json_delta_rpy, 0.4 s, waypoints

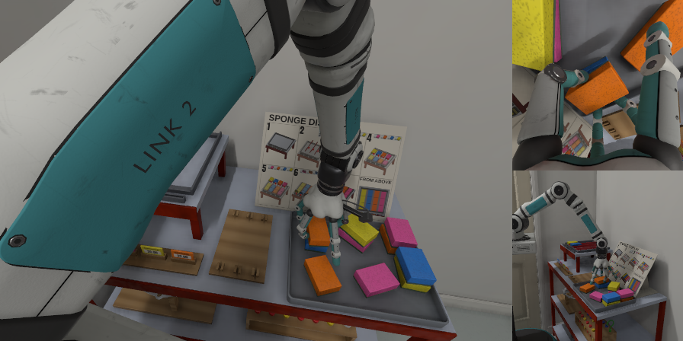R 566 -214 61, 0 0 -100, -25 97 0, 57, tips 0 -36 146, 99 -32 141, 21 29 146, -22 30 146, -100 -33 140. Base. Camera 99 -156 596, 76 20 -62, 29 -96 5

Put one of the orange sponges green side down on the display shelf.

{"arm": {"position": {"x": -0.3, "y": -0.5, "z": 8.4}, "rotation": {"roll": -0.1, "pitch": 0.2, "yaw": 0.0}, "grip": 0.25, "thumb": {"thumb_x": 0.0, "thumb_y": 4.7, "thumb_z": -1.0}, "index": {"index_x": -5.2, "index_y": 1.6, "index_z": 2.1}, "middle": {"middle_x": -2.8, "middle_y": -3.7, "middle_z": -1.0}, "ring": {"ring_x": 2.6, "ring_y": -3.8, "ring_z": -1.0}, "little": {"little_x": 3.9, "little_y": 1.4, "little_z": 2.5}}, "base": {"forward": 0.1, "left": 0.1, "turn_left": 0.0}}
